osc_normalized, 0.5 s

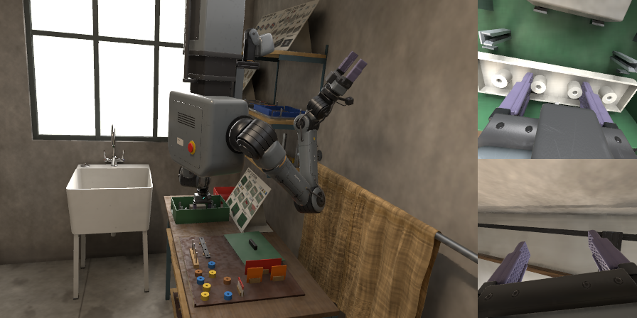R 394 -308 963, 26 -46 85, 53 80 27, 94. L 345 602 41, 0 -1 -100, 96 -29 0, 76. Base. Camera -663 -1129 914, 57 78 -25, 82 -57 8

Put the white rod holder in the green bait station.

[0.000, 0.000, 0.000, 0.000, 0.000, 0.000, -1.00, -0.010, 0.000, -0.116, 0.000, 0.000, -0.016, -0.92, 0.000, 0.000, 0.000]
